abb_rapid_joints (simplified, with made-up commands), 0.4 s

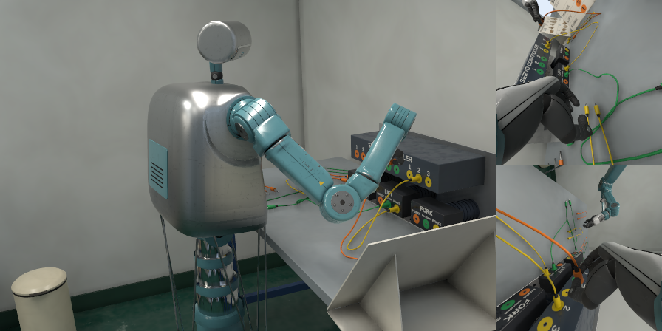R joints 32 35 9 111 79 -97 -85, 490 -288 233, 61 10 -79, -15 99 0, 4, tips 18 33 106, 18 59 108, 7 44 63. L joints 36 46 -39 121 58 -68 -26, 445 159 110, 24 7 -97, -30 95 0, 12, tips 17 -28 106, 17 -66 108, 7 -44 74. Torso joints 319. Base. Camera -530 -1384 653, 42 87 -26, 89 -46 -7
T_ROB_R: MoveAbsJ [31.6,34.7,8.7,110.9,79.1,-97.4,-85.5], v10, fine, tool0;
T_ROB_R: g_MoveTo 3.6;
T_ROB_R: Set_thumb [18.1,33.1,106.4];
T_ROB_R: Set_index [18.2,58.9,108.1];
T_ROB_R: Set_middle [6.6,44.5,63.0];
T_ROB_L: MoveAbsJ [36.4,45.8,-39.5,120.6,58.2,-67.8,-26.3], v10, fine, tool0;
T_ROB_L: g_MoveTo 11.8;
T_ROB_L: Set_thumb [17.3,-28.0,106.2];
T_ROB_L: Set_index [17.4,-65.8,107.7];
T_ROB_L: Set_middle [6.5,-43.6,74.0];
Set_torso [319.1];
Set_base [0.0,0.0,0.0];

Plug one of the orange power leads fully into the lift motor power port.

T_ROB_R: MoveAbsJ [31.3,34.9,9.3,110.5,79.4,-97.4,-86.0], v400, fine, tool0;
T_ROB_R: g_MoveTo 0.0;
T_ROB_R: Set_thumb [18.7,42.3,101.8];
T_ROB_R: Set_index [20.2,49.0,102.5];
T_ROB_R: Set_middle [6.6,44.5,62.9];
T_ROB_L: MoveAbsJ [36.8,45.3,-39.8,120.6,57.7,-68.2,-25.9], v400, fine, tool0;
T_ROB_L: g_MoveTo 11.9;
T_ROB_L: Set_thumb [17.3,-27.9,106.2];
T_ROB_L: Set_index [17.3,-65.6,107.7];
T_ROB_L: Set_middle [6.5,-43.7,73.3];
Set_base [-2.5,60.6,7.2];
